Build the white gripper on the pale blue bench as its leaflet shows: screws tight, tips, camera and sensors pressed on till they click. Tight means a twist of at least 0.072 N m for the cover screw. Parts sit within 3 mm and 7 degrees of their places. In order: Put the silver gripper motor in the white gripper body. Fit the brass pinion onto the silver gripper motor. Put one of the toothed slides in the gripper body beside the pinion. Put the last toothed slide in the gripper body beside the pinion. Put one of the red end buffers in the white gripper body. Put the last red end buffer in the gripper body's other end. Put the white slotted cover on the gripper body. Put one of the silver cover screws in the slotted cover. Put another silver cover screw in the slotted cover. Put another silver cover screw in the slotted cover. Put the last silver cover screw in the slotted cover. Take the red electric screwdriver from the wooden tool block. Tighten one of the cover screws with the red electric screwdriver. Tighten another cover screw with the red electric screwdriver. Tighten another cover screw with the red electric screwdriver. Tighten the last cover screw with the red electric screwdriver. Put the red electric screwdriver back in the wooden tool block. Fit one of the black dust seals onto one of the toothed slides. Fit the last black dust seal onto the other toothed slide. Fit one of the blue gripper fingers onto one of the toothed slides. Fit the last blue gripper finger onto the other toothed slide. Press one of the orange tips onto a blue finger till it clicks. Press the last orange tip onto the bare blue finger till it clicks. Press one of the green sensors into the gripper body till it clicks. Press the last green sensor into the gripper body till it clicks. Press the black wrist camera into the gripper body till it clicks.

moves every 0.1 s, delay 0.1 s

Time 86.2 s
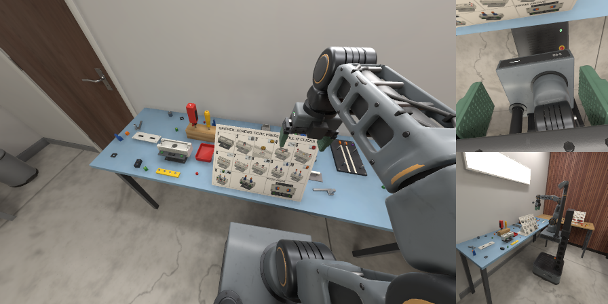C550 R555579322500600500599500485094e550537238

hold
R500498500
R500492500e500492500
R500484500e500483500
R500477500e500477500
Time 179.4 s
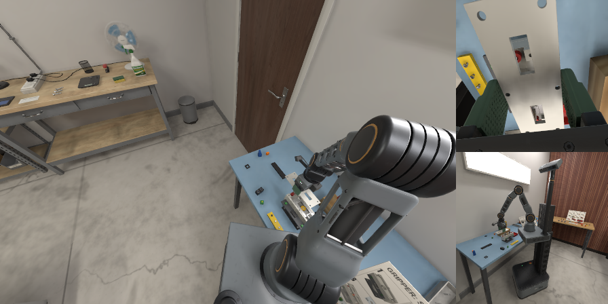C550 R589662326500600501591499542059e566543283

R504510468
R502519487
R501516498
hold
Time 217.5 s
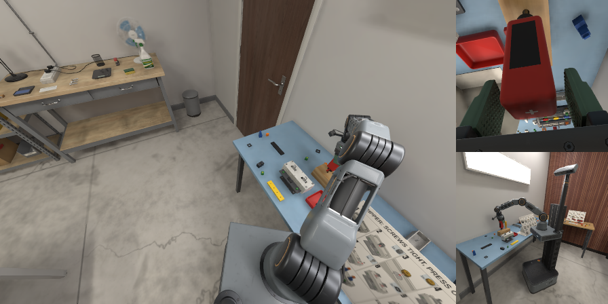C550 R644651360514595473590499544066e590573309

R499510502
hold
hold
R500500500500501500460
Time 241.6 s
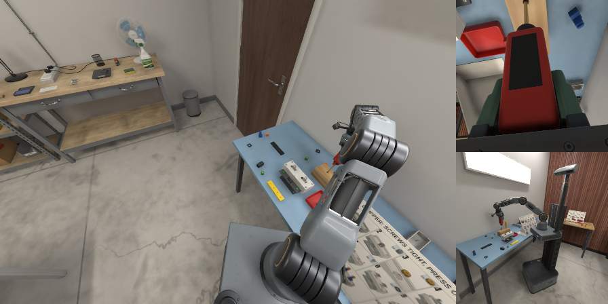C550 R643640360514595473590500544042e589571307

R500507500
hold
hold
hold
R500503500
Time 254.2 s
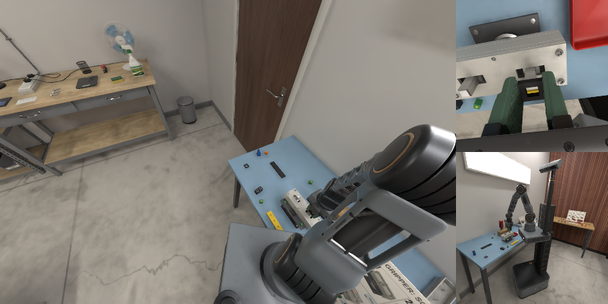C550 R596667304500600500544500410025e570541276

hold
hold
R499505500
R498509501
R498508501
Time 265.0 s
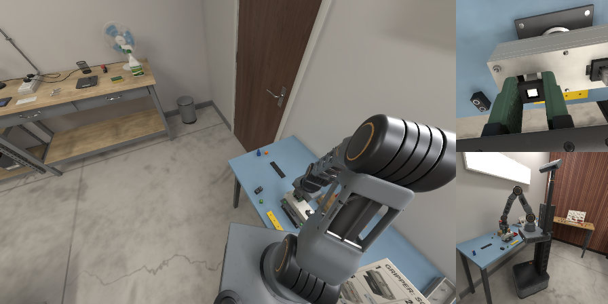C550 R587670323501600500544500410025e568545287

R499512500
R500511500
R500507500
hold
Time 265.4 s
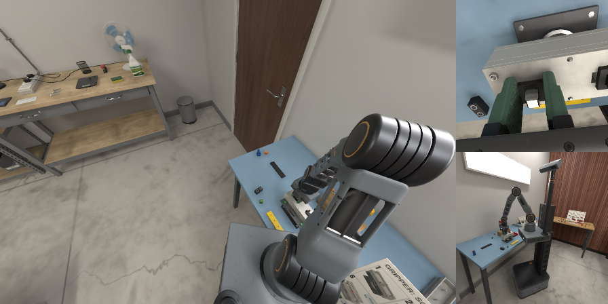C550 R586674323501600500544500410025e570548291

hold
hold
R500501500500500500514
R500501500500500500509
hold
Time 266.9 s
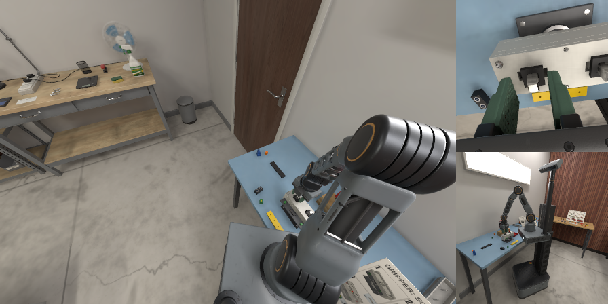C550 R586667323501600500546500411034e566544285

R485500536500484500503
R483510542499482501495
R483511543499481501500
R483511543500480500500
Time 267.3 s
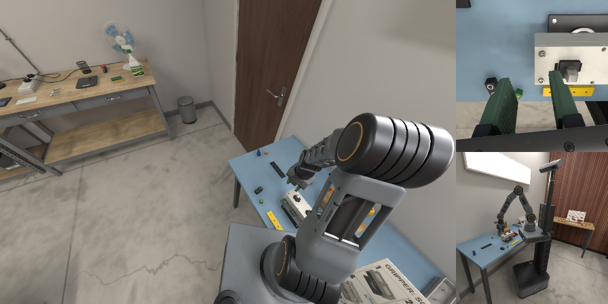C550 R581664336501600500562499422037e563545289

R482512543501480500505
R482511543501481500500
R482510543500481500500
R482511543500481500500
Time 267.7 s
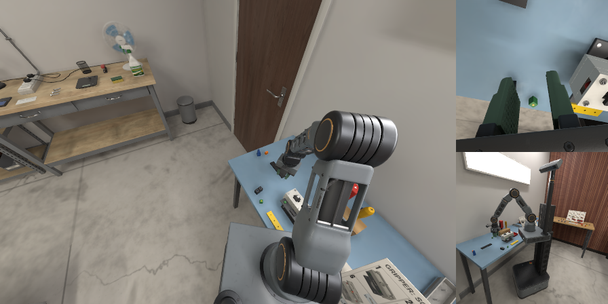C550 R573669354501600500581499442032e561553302

R482512544500481501500
R482511544501481501500
R483511543501481500500
R483511543501481500500
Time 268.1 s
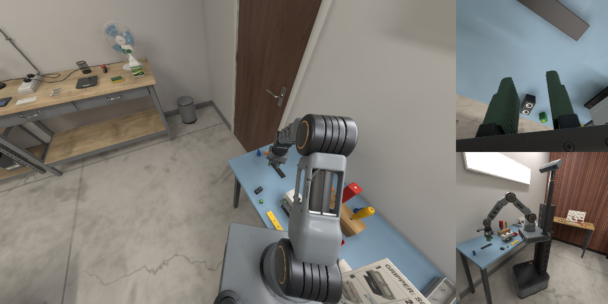C550 R565673371500600499594499466032e558563313

R483511542500481500500
R482511542500480500500
R482511541501481500500
R485512535501485501500
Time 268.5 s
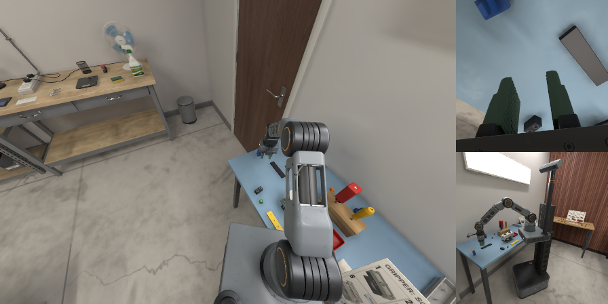C550 R558678389501600499600499494032e554576323

R490512526500489501500
R495508514500494500500
hold
hold
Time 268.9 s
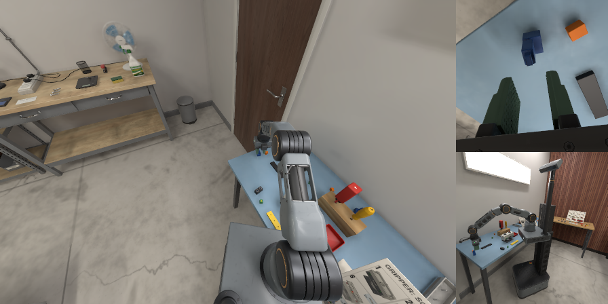C550 R553682400500600499599500511032e552588328

hold
R500505511
R500510520500499500500
R500515519
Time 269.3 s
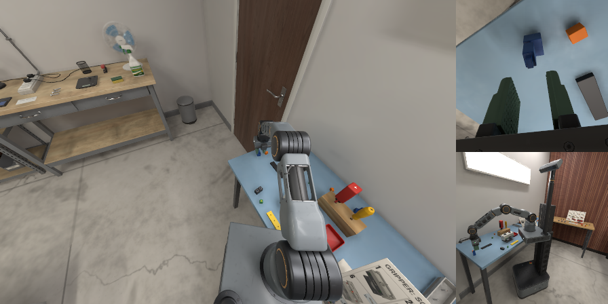C550 R553683402500600500599500511032e552590329

R500517512
R499518507
R499518506
R499511504
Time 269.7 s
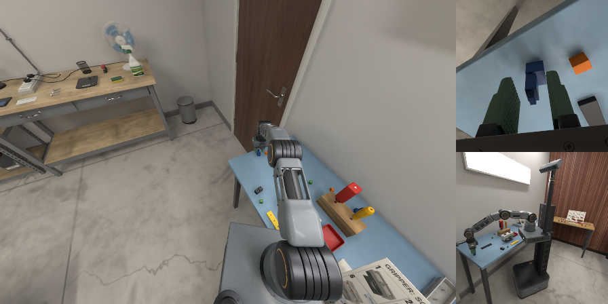C550 R553690408500600499599500512032e552603332

R500504501
hold
R500500500501500500468
hold
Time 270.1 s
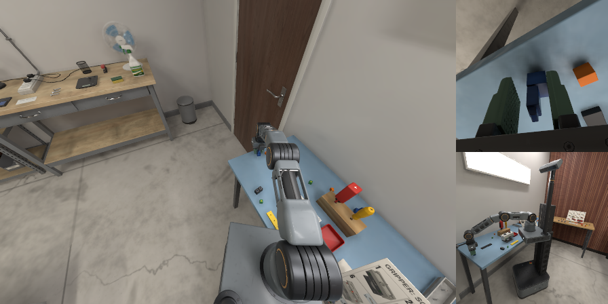C550 R552693409501600499599500512032e551606332

R500499500500500500500
hold
hold
hold
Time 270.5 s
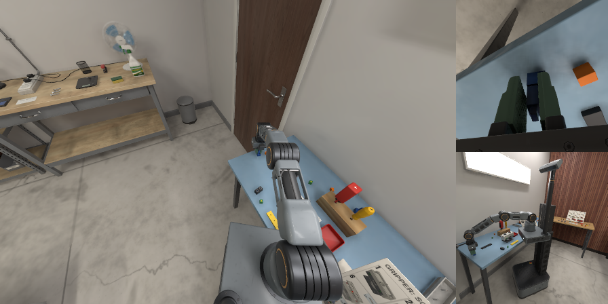C550 R552692409501600500599500512012e551606332

hold
hold
R501484500
R502468498500501500500
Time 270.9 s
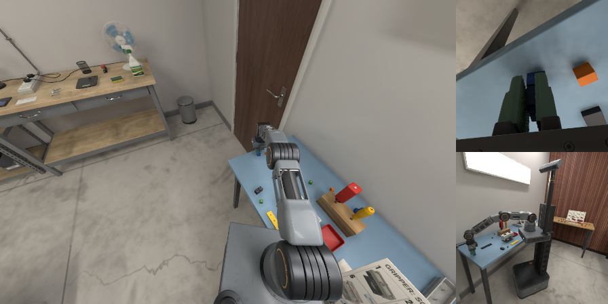C550 R552692409500600500599500512011e551606332

R506459486500505500500
R512464471500510500500
R517472460500514500500
R520480452499516500500
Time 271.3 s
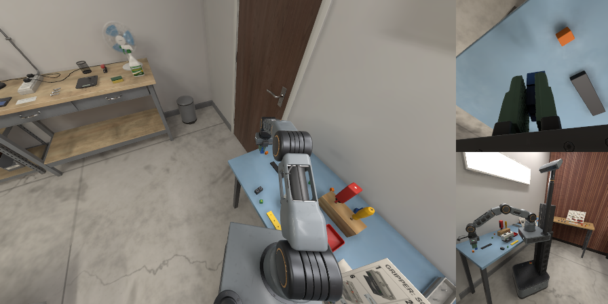C550 R556677401501600501600499503011e553588328

R521485448499518500500
R522486447499518500500
R522486446499518500500
R522486446499518500500
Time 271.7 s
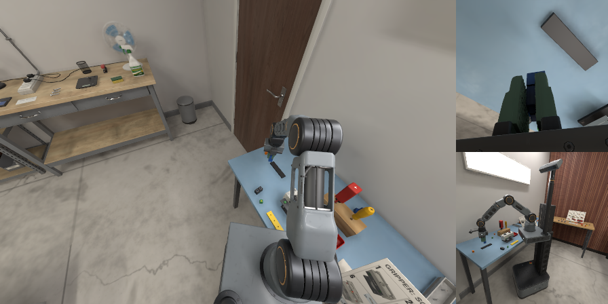C550 R565670380500600500598500478011e557568317

R522486447499518500500
R523487447500518500500
R522487447500519500500
R522486446499519500500
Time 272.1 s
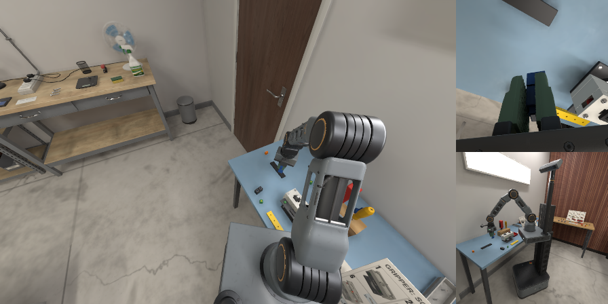C550 R574665358500600501589500454011e561554304

R521486446499518500500
R521487447499518500500
R522487447499518500500
R523487448499518500500
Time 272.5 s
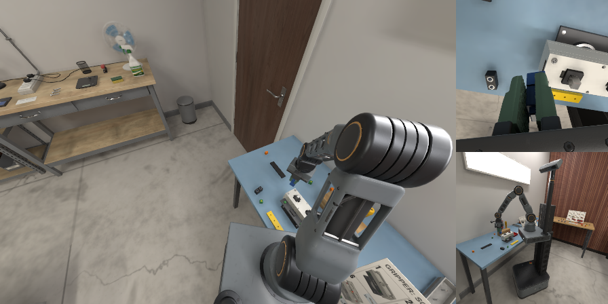C550 R583659336500600500574500432011e563545288

R523486447499518500500
R523487448499518500500
R520494452499517500500
R517504460499514499500
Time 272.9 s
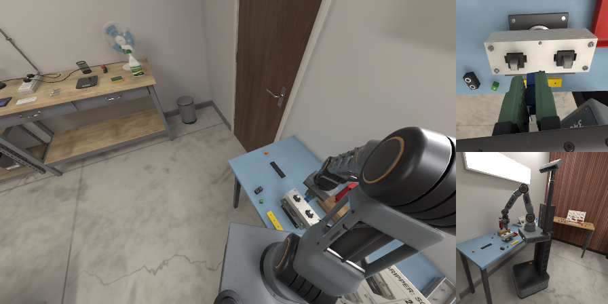C550 R593654315500600500554500416011e562539272

R510515476499509499500
R504522491
R501517499
hold
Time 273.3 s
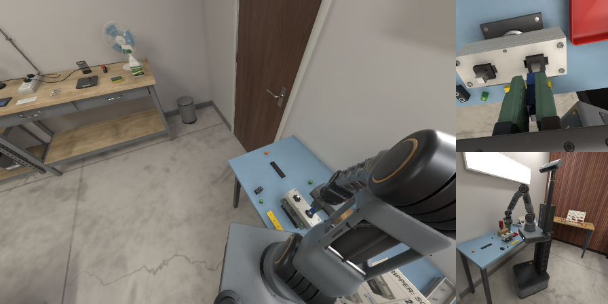C550 R596660306500600499545499411011e565539271

hold
hold
R500506501
R500510501
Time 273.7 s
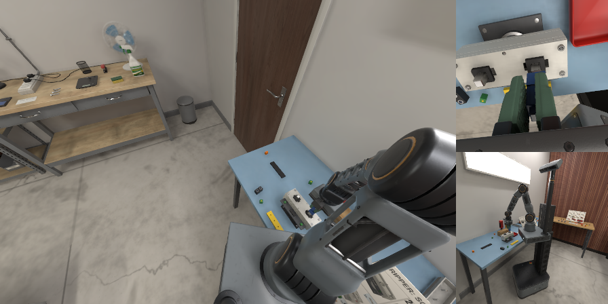C550 R596661306500600499545499411011e566539272

R500508500
hold
R500500500501500500500
hold
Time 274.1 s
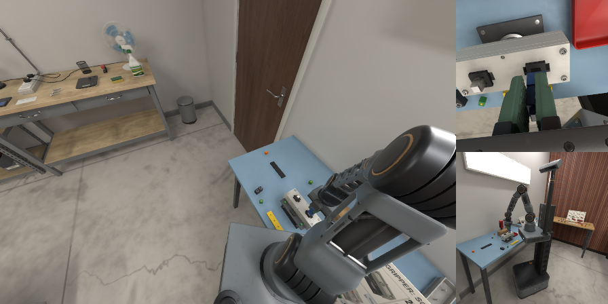C550 R596663307500600500545499411011e568540275

hold
R500503500
R500507500
R500509500
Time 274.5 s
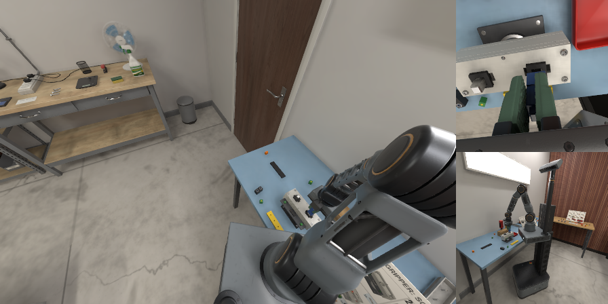C550 R596664307500600500545500411011e568540275

R500507500
R500504499
hold
R500500500
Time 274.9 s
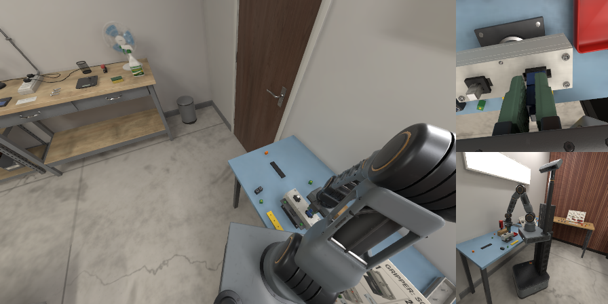C550 R596667306500600500545500411011e570542277

hold
R500500500500500500515
R500500500500500500513
hold
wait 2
